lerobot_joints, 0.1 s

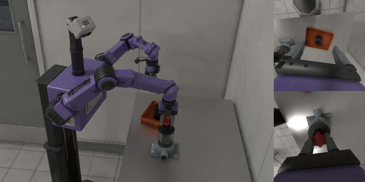R joints 137 -13 33 74 6 -76 137, 526 27 193, 0 0 -100, 97 23 0, 42. L joints 134 80 69 131 -24 -128 94, 358 293 251, 0 0 -100, 6 100 0, 94. Torso joints 818. Base. Camera 776 -1259 1238, -26 80 -55, 95 32 2
{"right_j1.pos": 137.2, "right_j2.pos": -12.8, "right_j3.pos": 33.0, "right_j4.pos": 73.8, "right_j5.pos": 6.1, "right_j6.pos": -75.9, "right_j7.pos": 137.3, "right_grip.pos": 44, "left_j1.pos": 134.0, "left_j2.pos": 80.4, "left_j3.pos": 68.9, "left_j4.pos": 130.6, "left_j5.pos": -24.0, "left_j6.pos": -128.3, "left_j7.pos": 93.5, "left_grip.pos": 100, "t1.pos": 818.1, "forward.pos": 0.0, "left.pos": 0.0, "turn_left.pos": 0.0}

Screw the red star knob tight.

{"right_j1.pos": 137.4, "right_j2.pos": -12.7, "right_j3.pos": 33.2, "right_j4.pos": 74.1, "right_j5.pos": 6.0, "right_j6.pos": -75.9, "right_j7.pos": 137.0, "right_grip.pos": 66, "left_j1.pos": 134.0, "left_j2.pos": 80.5, "left_j3.pos": 68.9, "left_j4.pos": 130.7, "left_j5.pos": -23.9, "left_j6.pos": -128.4, "left_j7.pos": 93.6, "left_grip.pos": 100, "t1.pos": 818.2, "forward.pos": 0.0, "left.pos": 0.0, "turn_left.pos": 0.0}
